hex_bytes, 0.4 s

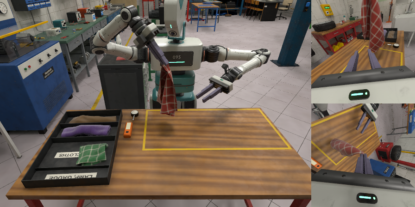R 35 307 835, 58 77 -26, 58 -62 -54, 2. L 232 523 878, -81 31 -50, -52 0 85, 37. Base. Camera 1535, -1 53 85, 100 2 0

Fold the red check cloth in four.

8147E280E87B9E65A2FFC800800800800800800B5D800800800
